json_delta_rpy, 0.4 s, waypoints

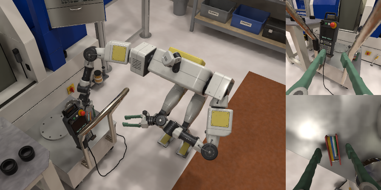R 457 -640 423, 0 0 -100, 68 -73 0, 76. L 531 -172 762, 42 -88 -22, -91 -41 -10, 48. Camera 1439 598 2269, -57 -39 -73, -57 82 0

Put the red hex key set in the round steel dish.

{"right": {"position": {"x": -0.5, "y": -0.2, "z": -14.1}, "rotation": {"roll": 0.0, "pitch": -0.3, "yaw": 0.0}}, "left": {"position": {"x": -0.5, "y": -0.3, "z": -0.2}, "rotation": {"roll": 0.0, "pitch": 0.0, "yaw": -0.1}}}
